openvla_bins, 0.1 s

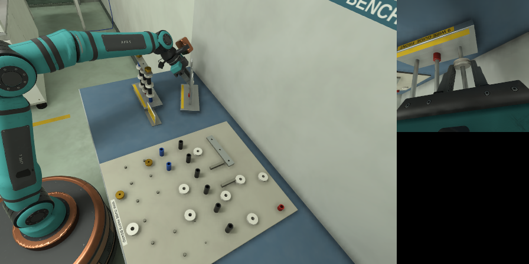R -40 -259 1050, 55 58 61, 6 -75 66, 35. Base. Camera 701, 10 -65 -75

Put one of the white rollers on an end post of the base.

127 131 132 128 128 128 57 128 128 128
